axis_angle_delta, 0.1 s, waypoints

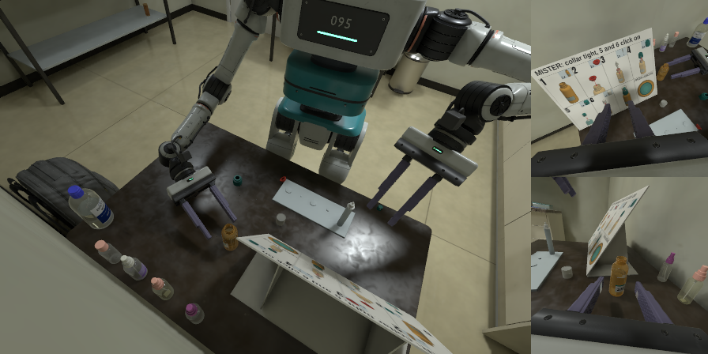R 570 -127 55, 43 85 -30, 89 -45 0, 72. L 481 224 251, 58 -27 -77, -42 -91 0, 40. Base. Camera 828 73 695, -58 -19 -79, -38 92 6

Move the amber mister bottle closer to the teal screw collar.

right position: 0.1 0.8 -0.3; rotation: -0.11 0.16 0.98 0.6
left position: 0.0 0.0 0.0; gripper: 4.1
base: 0.0 0.0 0.0
